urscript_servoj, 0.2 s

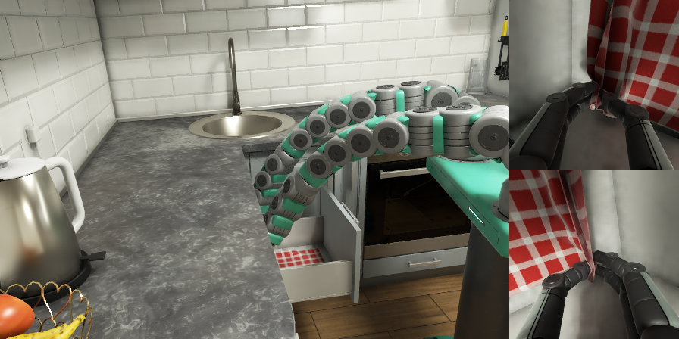R joints 1 32 4 12 32 6 -41, 831 -271 461, 39 9 -92, 92 3 39, 0, tips 0 -7 147, 12 6 147, -12 5 148. L joints -29 32 1 11 129 -8 -91, 783 -64 462, 47 11 -88, -84 -25 -48, 0, tips 0 9 146, 12 -4 148, -12 -5 147. Camera 598 1085 1324, 11 -93 -36, -99 -9 -6
servoj([0.0231, 0.5562, 0.0753, 0.2022, 0.5542, 0.1095, -0.7122]) # right
rq_move(255) # right
set_thumb([0.000, -0.007, 0.147]) # right
set_index([0.012, 0.006, 0.147]) # right
set_middle([-0.012, 0.005, 0.148]) # right
servoj([-0.5087, 0.5643, 0.0110, 0.1970, 2.2468, -0.1398, -1.5808]) # left
rq_move(255) # left
set_thumb([0.000, 0.009, 0.146]) # left
set_index([0.012, -0.004, 0.148]) # left
set_middle([-0.012, -0.005, 0.147]) # left

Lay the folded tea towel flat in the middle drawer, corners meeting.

servoj([0.0103, 0.5814, 0.0787, 0.1734, 0.5530, 0.1154, -0.6940]) # right
set_thumb([0.000, 0.007, 0.140]) # right
set_index([0.012, -0.003, 0.143]) # right
set_middle([-0.012, -0.007, 0.142]) # right
servoj([-0.4639, 0.5875, -0.0094, 0.1704, 2.2748, -0.1465, -1.6269]) # left
rq_move(254) # left
set_thumb([0.000, -0.004, 0.140]) # left
set_index([0.012, 0.008, 0.142]) # left
set_middle([-0.012, 0.004, 0.143]) # left
